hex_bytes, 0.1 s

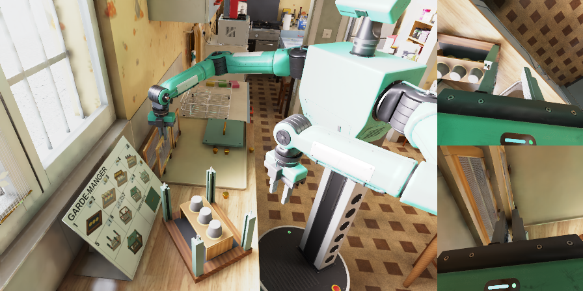R -225 670 1045, 1 100 1, 100 -1 -9, 7. L 194 538 561, 1 100 1, 52 0 -86, 40. Base. Camera 837, 2 56 83, 100 -4 0

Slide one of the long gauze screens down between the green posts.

8077F772C800800800FF2800800800800800800A38800800800
